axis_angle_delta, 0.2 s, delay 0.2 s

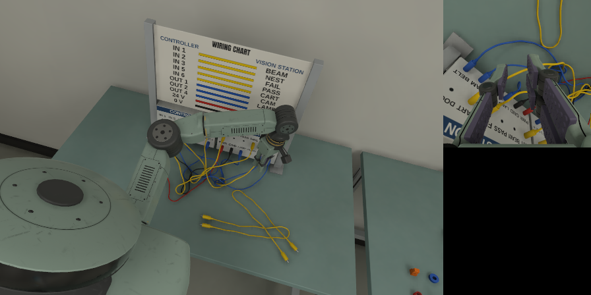R 720 -300 159, 8 9 -99, -75 66 0, 24. Base. Camera -32 -233 1041, 66 8 -75, 24 -96 12

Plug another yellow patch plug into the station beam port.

position: -6.4 -3.7 -2.4; rotation: 0.00 0.01 1.00 44.4
base: 0.0 0.0 0.0
